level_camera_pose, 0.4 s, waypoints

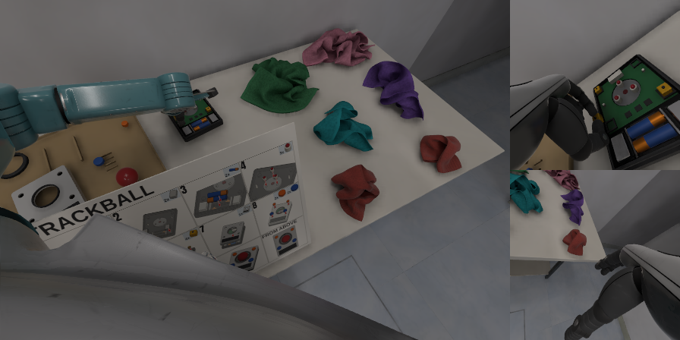R 498 380 105, 0 100 0, 34 0 94, 96, tips 15 -12 123, 21 106 124, 4 106 125. L -230 531 476, -6 100 5, 67 8 -74, 2, tips 18 -34 106, 19 -58 108, 7 -45 63. Base. Head 20 60. Camera 569, 0 87 50, 100 0 0
R625595276500600500534500594096t500500500i500500500m500500500 L443633369494600505567508426002t500500500i500500500m500500500 B500500500 E500500

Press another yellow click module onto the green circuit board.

L444635369496600506564507423000t500498498i500504498m500500501
